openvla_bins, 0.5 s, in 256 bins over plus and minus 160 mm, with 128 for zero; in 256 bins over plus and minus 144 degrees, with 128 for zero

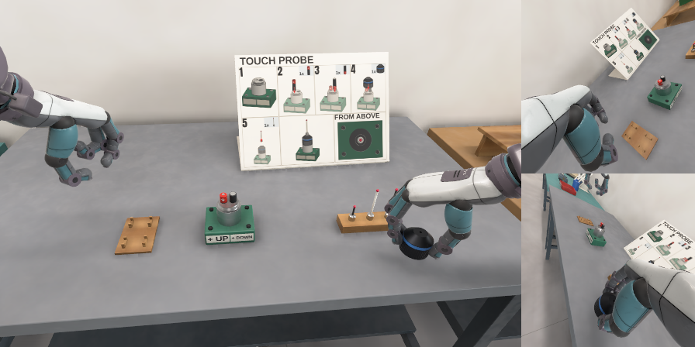R 281 119 568, -1 81 58, -77 -38 51, 40, tips 22 26 153, 34 87 155, 8 87 154. L -292 -2 563, -1 82 58, -34 54 -77, 13, tips 24 -35 133, 26 -82 136, 9 -55 93. Camera 1343, 1 -81 -58

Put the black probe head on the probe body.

104 119 129 128 128 128 55 128 128 128 128 128 128 128 128 128 128 128 128 128 128 128 28 128 128 128 128 128 128 128 128 128
